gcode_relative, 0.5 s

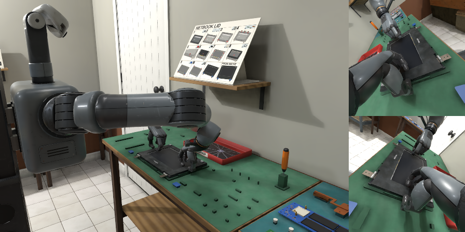R 536 -102 9, -11 4 -99, 15 99 2, 15, tips 17 24 108, 26 66 110, 6 45 64, -14 43 57. L 533 154 9, -10 -3 -99, -18 98 -1, 15, tips 17 -25 108, 26 -66 110, 6 -45 64, -14 -43 57. Base. Camera -61 -906 502, 54 80 -25, 83 -56 -2

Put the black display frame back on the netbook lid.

T1 G91 G1 X-10.3 Y-6.7 Z19.7 A0.0 B0.0 C0.0 S25.4
T1 M100 (thumb) -0.1 -5.6 -0.2
T1 M100 (index) 1.1 8.0 -0.1
T1 M100 (middle) 0.0 -1.5 6.2
T1 M100 (ring) 0.0 -2.1 5.4
T2 G91 G1 X-10.6 Y6.4 Z19.6 A0.0 B0.0 C0.0 S23.9
T2 M100 (thumb) 0.0 4.1 -0.1
T2 M100 (index) 1.1 -7.9 -0.4
T2 M100 (middle) 0.0 1.5 6.2
T2 M100 (ring) -0.1 1.1 5.2
